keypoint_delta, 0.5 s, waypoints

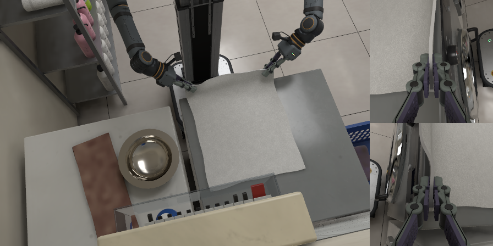R -39 1138 571, 76 64 -15, 18 -43 -89, 3. L 254 1138 634, -63 65 -42, -19 39 90, 3. Camera 1196, -5 94 35, 100 6 0

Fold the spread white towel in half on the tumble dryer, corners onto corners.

R509375461492507534491520539 L511375447487506560486523565
